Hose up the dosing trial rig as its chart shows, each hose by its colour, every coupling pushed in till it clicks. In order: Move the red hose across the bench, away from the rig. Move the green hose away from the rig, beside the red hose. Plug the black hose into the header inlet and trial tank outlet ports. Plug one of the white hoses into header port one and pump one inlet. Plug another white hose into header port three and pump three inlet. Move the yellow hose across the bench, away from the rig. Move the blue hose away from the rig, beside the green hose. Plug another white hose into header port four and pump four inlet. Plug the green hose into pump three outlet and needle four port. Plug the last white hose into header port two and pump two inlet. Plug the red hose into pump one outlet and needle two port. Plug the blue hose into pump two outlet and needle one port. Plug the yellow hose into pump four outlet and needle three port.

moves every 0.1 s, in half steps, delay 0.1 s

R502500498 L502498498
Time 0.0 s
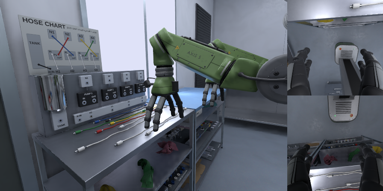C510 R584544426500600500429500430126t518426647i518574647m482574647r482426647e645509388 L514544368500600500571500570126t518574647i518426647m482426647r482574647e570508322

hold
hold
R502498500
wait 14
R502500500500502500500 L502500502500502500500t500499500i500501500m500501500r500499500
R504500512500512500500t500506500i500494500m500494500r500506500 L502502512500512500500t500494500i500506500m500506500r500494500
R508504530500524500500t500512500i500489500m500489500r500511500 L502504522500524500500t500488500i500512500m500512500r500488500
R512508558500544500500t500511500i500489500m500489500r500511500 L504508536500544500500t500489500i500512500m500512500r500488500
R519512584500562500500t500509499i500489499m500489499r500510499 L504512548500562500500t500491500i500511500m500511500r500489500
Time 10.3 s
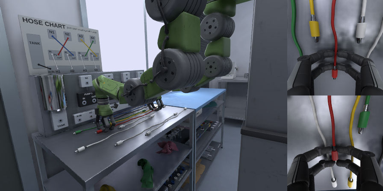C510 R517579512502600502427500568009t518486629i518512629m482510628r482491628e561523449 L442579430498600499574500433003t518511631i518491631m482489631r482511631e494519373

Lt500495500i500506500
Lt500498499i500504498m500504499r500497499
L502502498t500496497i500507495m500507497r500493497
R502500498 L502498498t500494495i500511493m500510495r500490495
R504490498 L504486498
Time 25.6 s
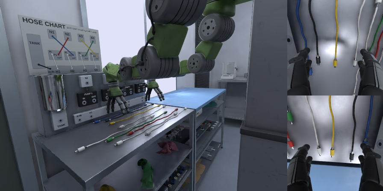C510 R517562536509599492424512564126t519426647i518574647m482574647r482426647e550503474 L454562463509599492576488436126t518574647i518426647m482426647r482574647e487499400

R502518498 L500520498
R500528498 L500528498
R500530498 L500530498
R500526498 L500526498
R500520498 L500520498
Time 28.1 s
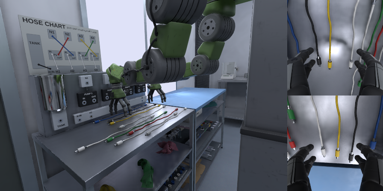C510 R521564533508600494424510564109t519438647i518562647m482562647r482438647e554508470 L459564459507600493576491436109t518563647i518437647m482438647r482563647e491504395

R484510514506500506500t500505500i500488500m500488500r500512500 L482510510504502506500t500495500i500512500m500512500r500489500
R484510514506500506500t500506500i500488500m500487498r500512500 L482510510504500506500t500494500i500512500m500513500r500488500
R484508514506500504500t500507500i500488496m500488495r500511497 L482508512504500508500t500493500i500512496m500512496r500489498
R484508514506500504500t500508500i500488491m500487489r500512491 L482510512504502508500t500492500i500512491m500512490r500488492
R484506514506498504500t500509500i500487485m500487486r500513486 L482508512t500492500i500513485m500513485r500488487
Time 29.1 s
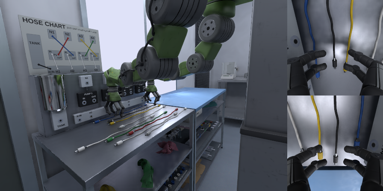C510 R512569543502600501423501564050t519462639i518528630m482528631r482472631e550507475 L448569467498600498576500435051t518538640i518472631m482472631r482529631e487504401

Rt500507496i500499500m500499500r500501500 Lt500491495m500502500
Rt500498503i500495499m500495499r500506499 Lt500503504i500504499m500504499r500496499
Rt500502500i500499500m500499500r500501500 Lt500507503i500501500m500501500r500499500
R500498496 Lt500501498
Ri500502500m500502500 Lt500496495
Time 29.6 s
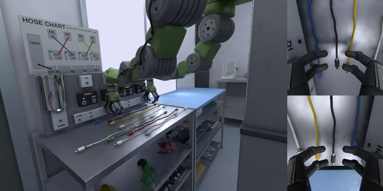C510 R511569544502600501423501564038t519470634i518524630m482524630r482476630e549506476 L447569468498600498576500435041t518532635i518475630m482475630r482526630e486503402

Lt500495497i500499500
Ri500501500m500501500
R502502496502502500500t500505499i500495500m500495500r500505500 L502502496500498500500t500494500i500505500m500505500r500495500
R504508494502504500500i500495500m500495500 L504510494500496500500t500489500i500505500
R506518492500506500500t500505500i500495500m500495500r500505500 L504520492500494500500t500493500r500495500
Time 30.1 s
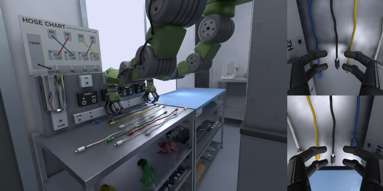C510 R510570544502600502423500564035t519475631i518525630m482525630r482475631e549506476 L447569468498600498576500435036t518527631i518475630m482475630r482525631e486503402

R506526492500508500500i500495500m500495500r500505500 L506528490500490500500t500497500i500505500m500505500r500495500
R506530494500508500500t500502500i500495500m500495500r500504500 L504530490500490500500t500499500i500504500r500496500
R504528494t500502500 L504528494
R502520496t500503500i500498500m500498500 L502522496t500497500m500502500r500498500
R502514496t500501499i500497499m500497499r500503499 L502516496t500500499i500503499m500503499r500496499
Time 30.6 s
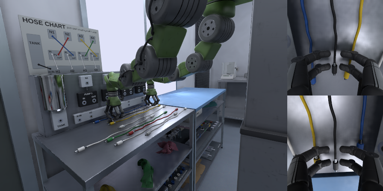C510 R512577543502600501427501569021t519480631i518518630m482517630r482482630e550509475 L448577467498600498580500441021t518519631i518482630m482482630r482518631e487505401

R502506498t500501500i500500501m500500501r500501500 L500508496t500499500i500501500m500501500r500499500
Rt500501499i500498499m500498499r500502499 Lt500500499i500502499m500502499r500498499
R500500496t500501501i500501501m500501501r500499501 Lt500499500i500499500m500499500r500501500
R500500496t500502501i500498501m500497500r500502501 Lt500498500i500502500m500502500r500498500
Rt500504501i500496501m500496501r500504501 Lt500495501i500504501m500504501r500496501
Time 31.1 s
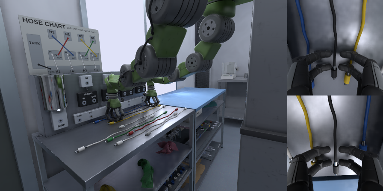C510 R512579543502600501427500569017t519483630i518516630m482516630r482484630e550510475 L448579467498600498580500440017t518517630i518484630m482484630r482516630e487506401

Rt500505500m500495500r500505500
Ri500495500m500495500r500505500 Lt500496500i500504500m500504500r500495500
Rt500504500i500495500m500495500r500505500 Lt500496500i500505500m500505500r500495500
Rm500495500r500505500 Li500505500m500505500r500495500
Rt500503501i500496501m500500499r500500499 Lt500497500i500505500m500502500r500498500
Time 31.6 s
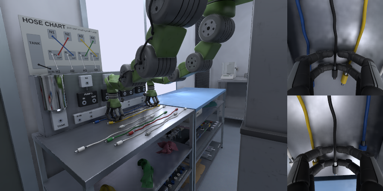C510 R512579543502600501427500569007t519488630i518511630m482511631r482489631e550510475 L448579467498600498580500440008t518512631i518488630m482488630r482512631e487506401

Rt500504500i500495500m500500499r500500499 Lt500496500i500505500m500499500r500500499
Rt500505500i500494500 Lt500495499i500506499
Rt500505499i500494499 Lt500495499i500506499
Rt500502498i500496497m500496498r500504498 Lt500498498i500504497m500504498r500496498
Rt500504496i500492495m500492496r500508496 Lt500496497i500507495m500508496r500492497
